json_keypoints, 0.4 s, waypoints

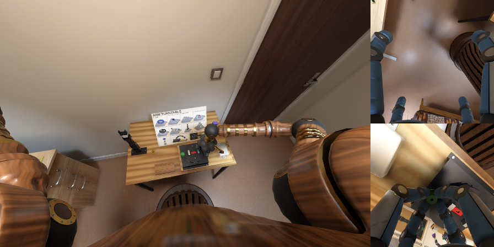R 430 -201 99, 0 1 -100, 8 100 1, 19, tips 0 -20 178, 20 0 178, 0 19 178, -19 0 178. L 0 674 421, 0 -1 -100, 95 -32 1, 195, tips 0 110 179, 110 0 179, 0 -110 179, -110 0 179. Base. Camera 105 -8 988, 54 -7 -84, -13 -99 0
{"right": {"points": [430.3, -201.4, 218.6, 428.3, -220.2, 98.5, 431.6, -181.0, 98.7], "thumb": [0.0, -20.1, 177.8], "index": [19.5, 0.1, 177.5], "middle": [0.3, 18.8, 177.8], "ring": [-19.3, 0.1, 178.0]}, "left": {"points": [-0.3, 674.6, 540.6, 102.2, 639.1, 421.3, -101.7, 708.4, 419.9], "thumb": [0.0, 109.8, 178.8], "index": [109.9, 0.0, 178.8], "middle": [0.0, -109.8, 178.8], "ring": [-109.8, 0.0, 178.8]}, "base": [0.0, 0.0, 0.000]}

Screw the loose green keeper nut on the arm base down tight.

{"right": {"points": [429.9, -200.9, 219.4, 419.8, -208.2, 99.5, 439.7, -193.9, 99.4], "thumb": [0.0, -10.4, 172.6], "index": [5.1, -0.1, 170.0], "middle": [-0.2, 4.0, 169.6], "ring": [-3.3, -0.6, 169.4]}, "left": {"points": [-0.4, 674.4, 540.6, 102.1, 639.0, 421.2, -101.9, 708.2, 419.9]}, "base": [0.0, -0.1, 0.000]}
